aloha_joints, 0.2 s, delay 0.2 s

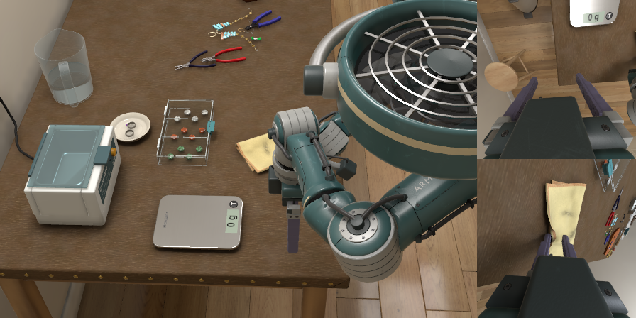R joints 15 10 -58 85 -19 -106 27, 287 -182 27, 27 -61 -75, 31 -68 67, 23. L joints 67 40 -82 115 71 -91 74, 290 129 161, 0 0 -100, 0 -100 0, 80. Torso joints 648. Camera 304 817 1046, 7 -69 -72, -100 -6 -4
[1.172, 0.705, -1.436, 2.015, 1.245, -1.584, 1.287, 1.00, 0.257, 0.170, -1.010, 1.489, -0.329, -1.857, 0.473, 0.29, 0.648]

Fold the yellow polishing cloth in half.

[1.172, 0.705, -1.436, 2.015, 1.245, -1.584, 1.287, 1.00, 0.257, 0.158, -1.016, 1.506, -0.336, -1.885, 0.470, 0.30, 0.648]
